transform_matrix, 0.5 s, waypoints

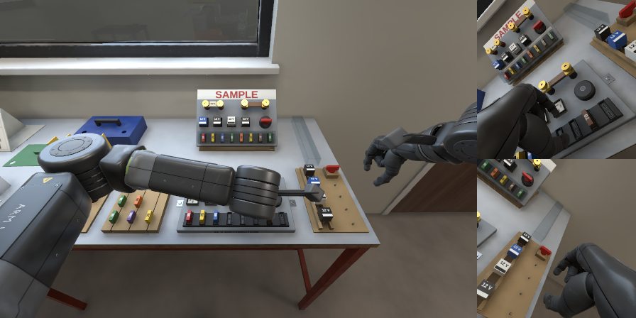R 427 -328 161, 0 0 -100, 100 -1 0, 20, tips 15 23 124, 15 71 126, 6 44 74, -10 41 66, -22 39 59. L 390 -43 78, -1 0 -100, -100 0 1, 19, tips 16 -24 124, 15 -70 125, 7 -44 63, -10 -42 57, -22 -41 52. Base. Head 0 40. Camera 103 -4 513, 73 0 -68, 0 -100 0
right matrix: 0.012 1.000 -0.002 0.427 1.000 -0.012 0.004 -0.328 0.004 -0.002 -1.000 0.161; gripper: 0.020; thumb: 0.015 0.023 0.124; index: 0.015 0.071 0.126; middle: 0.006 0.044 0.074; ring: -0.010 0.041 0.066; little: -0.022 0.039 0.059
left matrix: 0.001 -1.000 -0.008 0.390 -1.000 -0.001 0.002 -0.043 -0.002 0.008 -1.000 0.078; gripper: 0.019; thumb: 0.016 -0.024 0.124; index: 0.015 -0.070 0.125; middle: 0.007 -0.044 0.063; ring: -0.010 -0.042 0.057; little: -0.022 -0.041 0.052
base: 0.000 0.000 0.000
head: 0.000 0.697

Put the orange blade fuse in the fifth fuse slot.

right matrix: 0.012 1.000 -0.002 0.427 1.000 -0.012 0.003 -0.327 0.003 -0.002 -1.000 0.162; thumb: 0.014 0.022 0.124; index: 0.016 0.071 0.126; ring: -0.010 0.041 0.067; little: -0.021 0.039 0.059
left matrix: 0.000 -1.000 -0.001 0.423 -1.000 0.000 0.001 0.158 -0.001 0.001 -1.000 0.081; gripper: 0.021; thumb: 0.015 -0.022 0.124; index: 0.015 -0.072 0.125; middle: 0.006 -0.043 0.074; ring: -0.010 -0.040 0.065; little: -0.021 -0.039 0.059
base: 0.000 0.000 -0.001
